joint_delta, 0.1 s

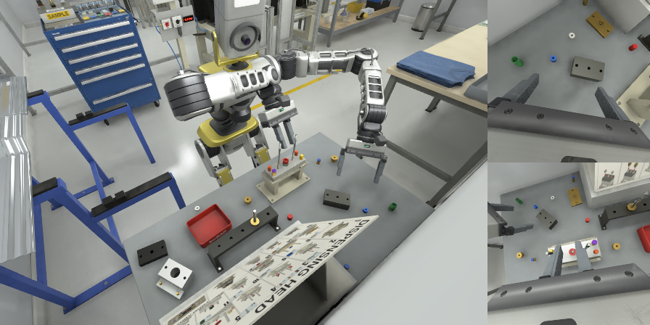R joints 125 16 -95 131 -93 87 116, 335 -16 209, 58 -1 -82, -1 -100 0, 25. L joints 94 55 -102 105 -87 46 -5, 509 158 84, 35 -46 -82, -80 -60 0, 109. Torso joints 337. Base. Camera 722 -428 714, -58 36 -73, 57 82 -5

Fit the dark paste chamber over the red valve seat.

R530559555478569524411500 L500499500500499501501500
